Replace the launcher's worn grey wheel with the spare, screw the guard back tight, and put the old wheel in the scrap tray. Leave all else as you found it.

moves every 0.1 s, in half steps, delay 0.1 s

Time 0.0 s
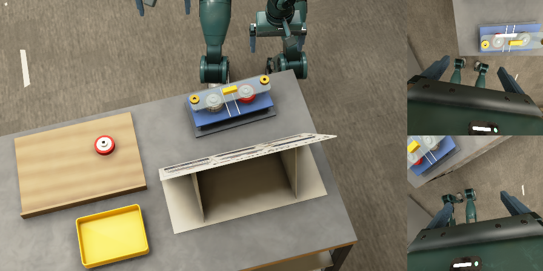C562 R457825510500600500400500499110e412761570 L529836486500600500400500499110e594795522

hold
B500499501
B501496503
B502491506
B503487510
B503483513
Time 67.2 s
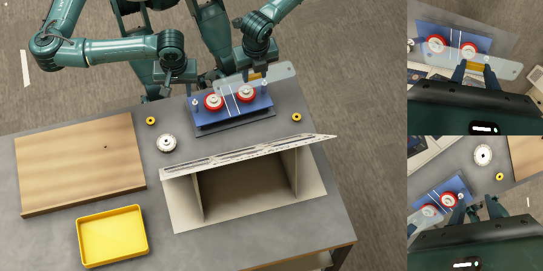C562 R464855465501600499400501499044e386808470 L515853475500600500596500528039e561801532

R425502489500452502500 L439516486
R447500491500466502500 L472528495
R472500497500482500500 L494526499
L500516500
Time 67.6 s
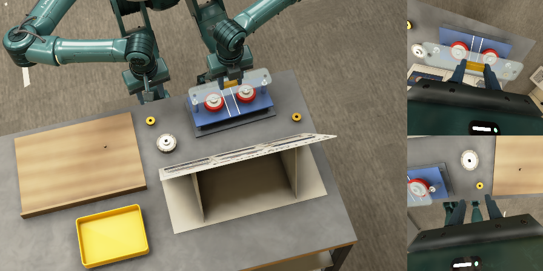C562 R446855462501600500408501461044e371810475 L499855471500600500596500528039e552803524

L500508500
R502500500500500502500
hold
hold
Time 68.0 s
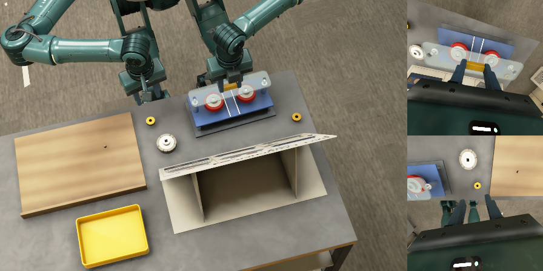C562 R444855462501600500410500456044e370810476 L498858471500600500596500528039e552804524

hold
L500504500
L500510500500498500500
L500512500
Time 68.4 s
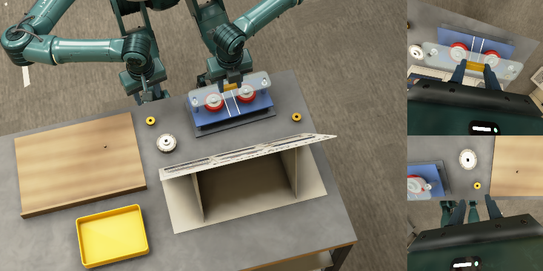C562 R444855462500600500410500456044e370810475 L498859471500600500596500528039e552804524

L500510500
L500510500
L502510498
L502506498
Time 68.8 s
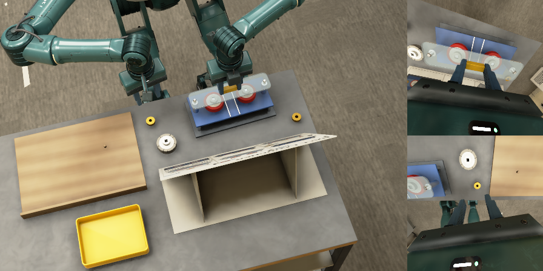C562 R444855462500600500410500456044e370810475 L498861471500600500596500529039e552805524

hold
L500500500
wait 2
L500506498
L498512498500500500518
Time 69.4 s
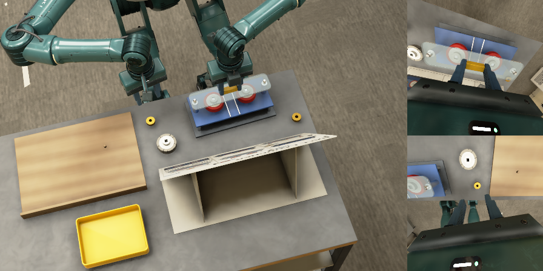C562 R444855462500600500410500456044e370810475 L498862471500600500596500529039e552806524

hold
L500504500
hold
hold
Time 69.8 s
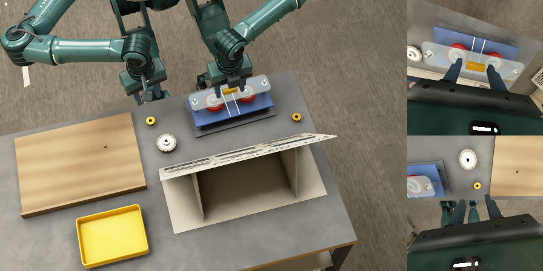C562 R444855462500600500410500456044e370810475 L498863471500600500596500529057e552807524

hold
R498510500 L500478500
R496520500 L508458499500496500487
R494530499 L537458492500478500500
R496538500 L568470486500458500500
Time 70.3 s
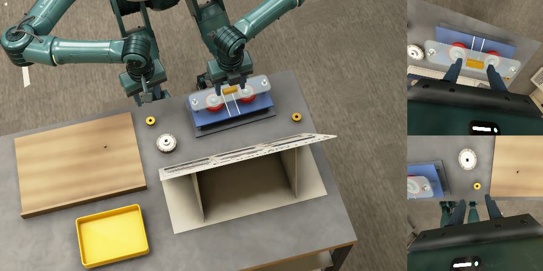C562 R443857462500600500410500456044e370811476 L499859471500600500595500530055e552805524

R496548500 L589486483502446500500
R496552500 L597496482500440500500
R496552500e492512503 L603500482500438500500
R496550500 L603502482500436500500
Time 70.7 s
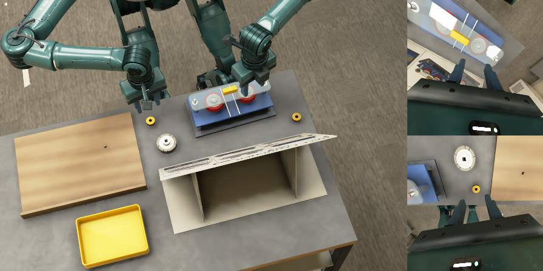C562 R442867462500600500410500456044e369815476 L516855468500600500578500562044e559803530

R496542500 L601510482500434498500
R498536500 L591524483500432498500
R500528500 L572554487500432500500
R500520500 L549580492500436500500
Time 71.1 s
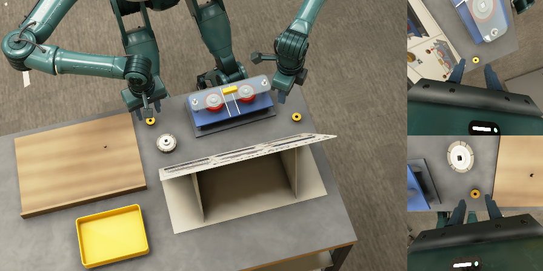C562 R442876462500600500410500456044e368817477 L538858464500600500539500592044e564805534

R500514500 L531586496500448498500
R500510500 L516578498500462498500e500528498
R500506500 L506558499500480500500
R500504500 L502538500
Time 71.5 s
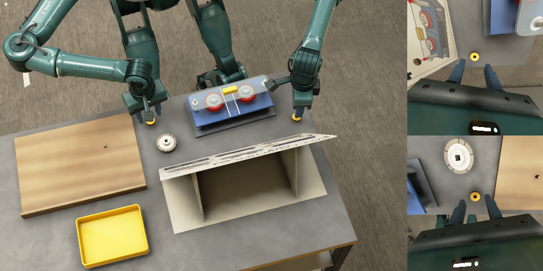C562 R442880462500600500410500456044e368819477 L545874463500600501501499600044e565812535

R500504502 L500522500
L500512500
R500502500 L500506500
R500502500 L500504500
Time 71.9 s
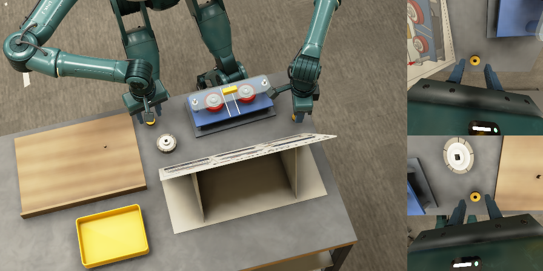C562 R442881462500600500410500456044e368819477 L546880463500600501498499600044e565815534

R500502500
hold
hold
R500516500 L500516500
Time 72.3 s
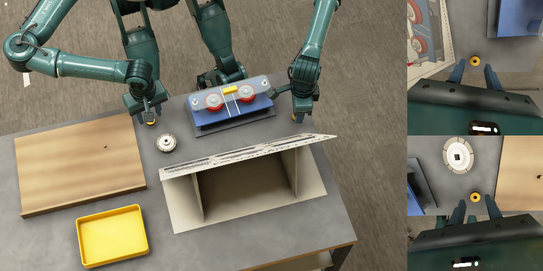C562 R442881462500600500410500456044e368819477 L546881463500600501498499600044e565815534

R500534502 L498532500
R498536502 L498536500
R498528502 L500528500
R498516500 L500516500
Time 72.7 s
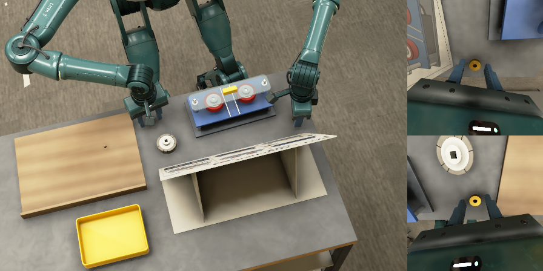C562 R442887462500600500410500456044e369821477 L545887463500600501498499600044e565817534

hold
hold
R500500500500500500470 L500500500500500500470
hold
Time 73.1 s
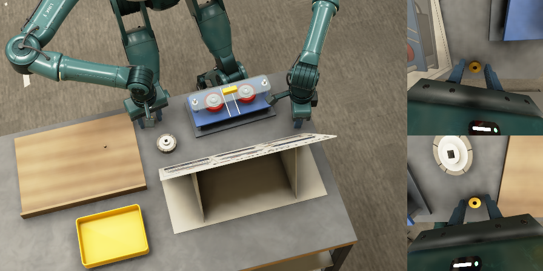C562 R441888462500600500410500456043e368822477 L545888463500600501498499600044e564818534

hold
hold
hold
hold
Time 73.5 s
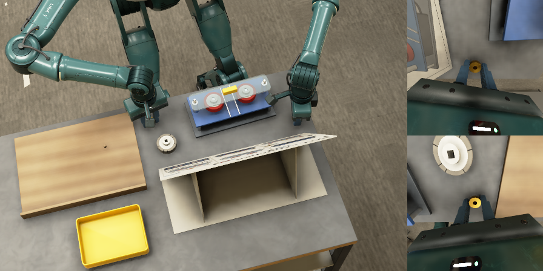C562 R441888462500600500410500456026e368822477 L546888463500600501498499600026e564818534

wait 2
R502476500500494500500 L500478500500496500500
R502450498500486500500 L500452500500492500500
R500420498500480500500 L500426500500490500500
R500400500500476500500 L500410500500488500500
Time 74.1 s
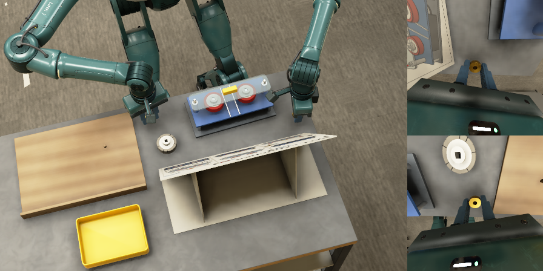C562 R442883462500600500412500452026e368820477 L545883462500600500495500600026e565816534

R502390500500472500500 L500398498500484500500
R510394501502470500500 L496396501500484500500
R540416503502468500500 L474412517500482500500
R574444505500468502500 L451436534500480500500
